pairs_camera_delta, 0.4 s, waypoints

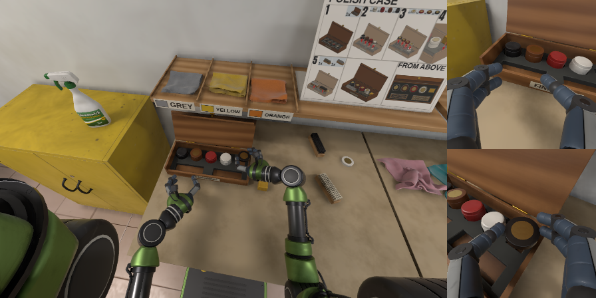R 90 29 770, -37 -44 82, 87 -47 15, 48, tips 0 -33 146, 12 30 146, -12 34 147. L -158 121 708, -7 -56 82, 100 -7 4, 56, tips 0 37 145, 12 -36 147, -12 -36 147. Base. Camera 1531, 0 -60 -80

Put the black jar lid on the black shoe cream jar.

R: position x=-55 y=-2 z=+0 rotation rx=-0.1 ry=-2.5 rz=-2.6 grip=-3 thumb thumb_x=+0 thumb_y=+2 thumb_z=+0 index index_x=+0 index_y=+0 index_z=+0 middle middle_x=+0 middle_y=-4 middle_z=-1 | L: position x=+0 y=+0 z=+0 grip=-1 thumb thumb_x=+0 thumb_y=-1 thumb_z=+0 index index_x=+0 index_y=+0 index_z=+0 middle middle_x=+0 middle_y=+0 middle_z=+0
